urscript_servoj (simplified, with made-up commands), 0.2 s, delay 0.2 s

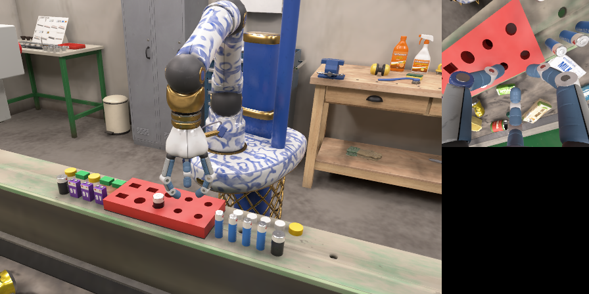R joints -38 28 -17 85 9 69 -24, 508 220 98, -1 0 -100, 72 69 -1, 38, tips 0 -27 147, 23 13 147, -23 14 147. Torso joints 496. Base. Camera 1004 664 492, -74 -54 -40, -59 80 2
servoj([-0.6671, 0.4925, -0.3007, 1.4819, 0.1530, 1.1971, -0.4180])
rq_move(188)
set_thumb([0.000, -0.027, 0.147])
set_index([0.023, 0.013, 0.147])
set_middle([-0.023, 0.014, 0.147])
set_torso([0.496])
set_base([0.000, 0.000, 0.0000])

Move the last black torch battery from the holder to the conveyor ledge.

servoj([-0.5370, 0.4751, -0.3145, 1.5812, 0.1535, 1.1193, -0.5737])
set_base([0.000, 0.000, -0.0001])
